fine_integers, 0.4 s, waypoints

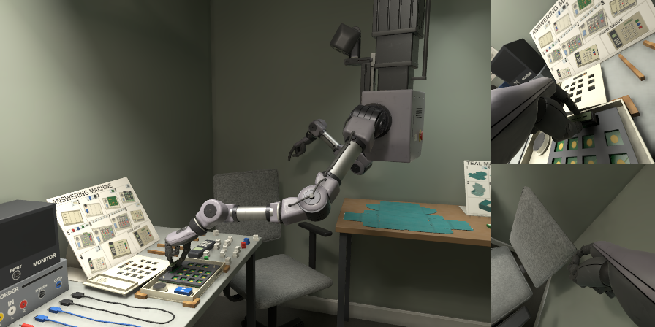R 592 -425 258, 0 0 -100, 100 0 0, 0, tips 33 78 94, 26 110 121, 5 40 64, -11 37 59, -27 36 54. L 528 663 45, 14 10 -99, -82 -55 -17, 2, tips 15 -33 124, 21 -57 125, 5 -44 64, -12 -42 57, -27 -39 52. Base. Camera -322 1513 543, 55 -82 -14, -83 -55 -1
59224,-42489,25769,22223,22206,33,0,3265,7784,9431,2645,11003,12120,500,3999,6379,-1120,3733,5910,-2683,3607,5409,52846,66340,4543,-26346,14032,-1158,217,1478,-3340,12392,2135,-5740,12534,500,-4373,6449,-1163,-4166,5744,-2738,-3855,5248,0,0,0

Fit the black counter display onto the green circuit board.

59251,-42503,25772,22223,22206,33,0,3264,7777,9428,2666,10997,12124,500,4001,6370,-1099,3738,5900,-2656,3615,5401,52779,66137,4265,-26403,13916,-1147,0,1594,-4010,12230,2089,-5064,12310,500,-4372,6529,-1150,-4170,5735,-2714,-3814,5295,0,12,0
